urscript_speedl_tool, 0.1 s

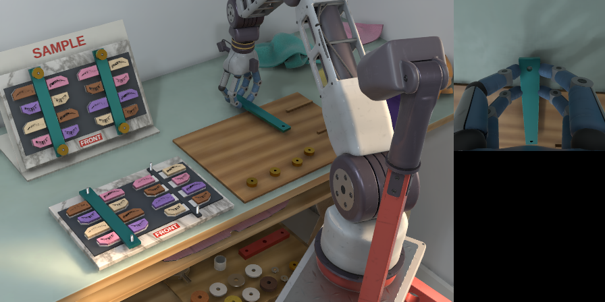R 83 1018 1640, 0 100 0, 73 0 68, 21, tips 18 -18 145, 18 20 146, -18 20 146, -18 -18 146. Base. Camera 1051, 3 59 81, 100 -5 0

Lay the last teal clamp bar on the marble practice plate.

speedl(in_tool([0.000, 0.000, -0.007, 0.00, 0.00, 0.00]), a=5)
rq_move(241)
set_thumb([0.000, 0.000, 0.000])
set_index([0.000, 0.000, 0.000])
set_middle([0.000, 0.000, 0.000])
set_ring([0.000, 0.000, 0.000])
set_base([0.000, 0.000, 0.00])
